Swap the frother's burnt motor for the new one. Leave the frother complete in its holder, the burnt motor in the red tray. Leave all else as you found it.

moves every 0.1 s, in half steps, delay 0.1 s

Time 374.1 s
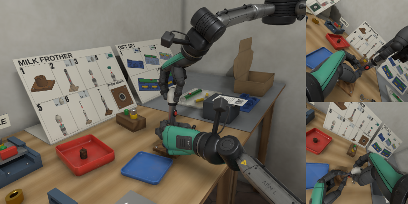C519 R510551411499600500444499583022t515529624i524564625m507568626r490543556l478542551e593494442 L510572407495518598600500505012t515467623i524441625m506438624r490458561l478460556e567570283

Rt499521493i498490497 Lt500508501i500492500l500500502
Rt500521493i499491497m499487495 Lr500500502
Lt500501500
Rt500520494i498492498 Lr500500501l501500501
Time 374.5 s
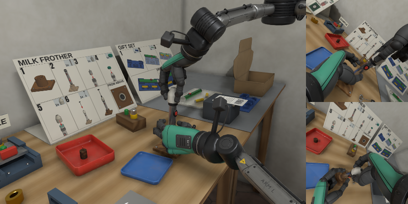C519 R510552411499600500444499583022t513528624i524563625m507568625r490543556l478542551e593494441 L510572408495518598600500505031t515477624i524430625m506431625r490459566l478460558e567570284

Lt500499500l501500501
Rt501519494
Ll500500501
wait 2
R502500501500490500500 L502498505
R502500501500482500500 L502498508
R502500501500474500500 L502500508
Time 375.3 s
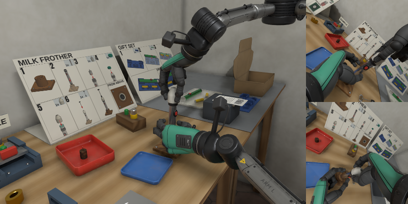C519 R510552411499600500440499580023t514527624i523563625m507567625r490543556l478542551e594494442 L510572409495517598600500505030t515476624i524430625m506431625r490460566l478461559e567570284

R502500501500470500500i499493497m500489496 L503502504
R502500501498466499500 L503502504500498500500
R500502500498466499500 L503500504
R500502500500464500500i499493498
